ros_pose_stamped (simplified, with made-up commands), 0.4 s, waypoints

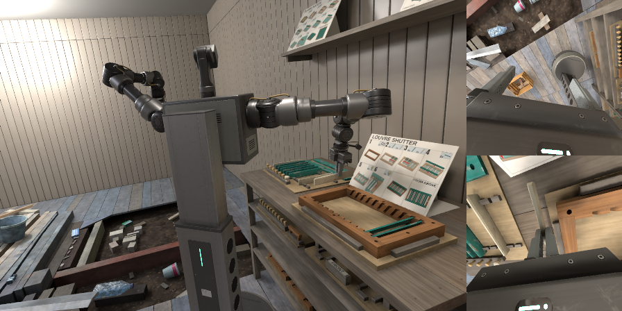R 366 -497 115, 11 9 -99, -78 -62 -14, 7. L 336 493 397, 0 0 -100, 0 -100 0, 110. Base. Camera -955 -550 560, 88 41 -24, 39 -91 -11
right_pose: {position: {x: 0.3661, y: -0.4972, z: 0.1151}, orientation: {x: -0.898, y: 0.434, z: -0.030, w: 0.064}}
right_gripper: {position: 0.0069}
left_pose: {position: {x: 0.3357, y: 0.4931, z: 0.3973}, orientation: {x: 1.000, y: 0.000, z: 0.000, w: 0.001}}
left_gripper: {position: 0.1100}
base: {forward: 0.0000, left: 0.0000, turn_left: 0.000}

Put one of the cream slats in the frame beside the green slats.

right_pose: {position: {x: 0.2386, y: -0.5798, z: 0.1156}, orientation: {x: -0.890, y: 0.420, z: -0.072, w: 0.159}}
right_gripper: {position: 0.0000}
left_pose: {position: {x: 0.3356, y: 0.4930, z: 0.3974}, orientation: {x: 1.000, y: 0.000, z: 0.000, w: 0.000}}
base: {forward: 0.0003, left: 0.0000, turn_left: 0.000}
